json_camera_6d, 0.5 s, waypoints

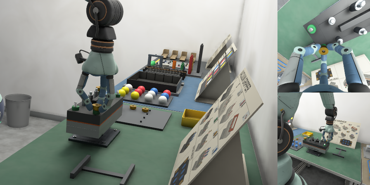R -113 36 923, -11 96 24, 94 3 33, 20, tips 0 -18 146, 15 9 146, -16 10 145. Base. Camera 401, 10 -96 -24
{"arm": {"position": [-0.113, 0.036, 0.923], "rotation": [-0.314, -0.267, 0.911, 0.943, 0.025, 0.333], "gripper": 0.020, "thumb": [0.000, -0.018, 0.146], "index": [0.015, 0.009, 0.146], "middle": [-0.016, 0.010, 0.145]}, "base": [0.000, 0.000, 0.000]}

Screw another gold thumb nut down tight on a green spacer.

{"arm": {"position": [-0.113, 0.035, 0.923], "rotation": [0.756, -0.077, 0.650, 0.645, 0.259, -0.719], "gripper": 0.006, "thumb": [0.000, -0.004, 0.140], "index": [-0.003, -0.002, 0.135], "middle": [-0.001, 0.000, 0.137]}, "base": [-0.001, -0.001, 0.000]}
